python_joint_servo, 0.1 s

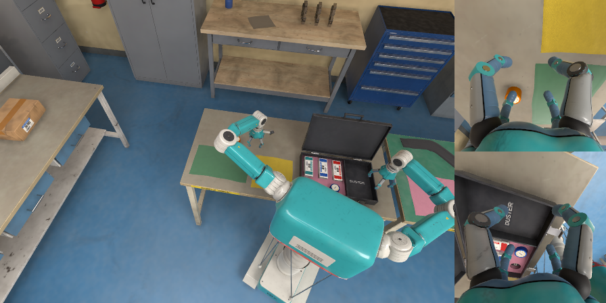R joints 86 54 -62 105 97 -99 -106, 450 -180 151, 0 0 -100, -100 8 0, 90, tips 0 -52 123, 52 0 123, 0 52 123, -52 0 123. L joints 51 111 -56 110 -74 76 -97, 348 532 105, 0 0 -100, -37 -93 0, 77, tips 0 45 123, 45 0 123, 0 -45 123, -45 0 123. Torso joints 357. Base. Camera -564 162 1360, 49 31 -82, 54 -84 1
right.servo_j([1.501, 0.937, -1.074, 1.826, 1.686, -1.725, -1.845])
right.gripper.move(0.090)
right.move_thumb(0.000, -0.052, 0.123)
right.move_index(0.052, 0.000, 0.123)
right.move_middle(0.000, 0.052, 0.123)
right.move_ring(-0.052, 0.000, 0.123)
left.servo_j([0.882, 1.939, -0.980, 1.919, -1.286, 1.324, -1.699])
left.gripper.move(0.077)
left.move_thumb(0.000, 0.045, 0.123)
left.move_index(0.045, 0.000, 0.123)
left.move_middle(0.000, -0.045, 0.123)
left.move_ring(-0.045, 0.000, 0.123)
torso.move(0.357)
base.move(0.000, 0.000, 0.000)

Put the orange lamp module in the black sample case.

right.move_ring(-0.051, 0.000, 0.123)
left.servo_j([0.841, 1.953, -1.011, 1.765, -1.255, 1.303, -1.886])
